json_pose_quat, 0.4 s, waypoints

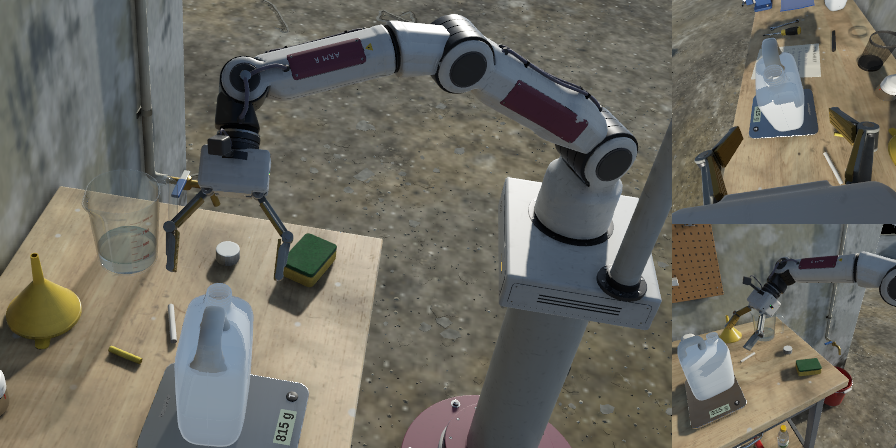R 591 508 188, -9 74 -67, 99 12 0, 138. Camera 386 1376 1033, 5 -77 -64, -99 -14 9
{"arm": {"position": [0.591, 0.508, 0.188], "rotation": [0.305, -0.606, -0.682, -0.271], "gripper": 0.138}}

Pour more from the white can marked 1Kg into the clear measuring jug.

{"arm": {"position": [0.591, 0.516, 0.180], "rotation": [0.310, -0.609, -0.677, -0.272], "gripper": 0.135}}
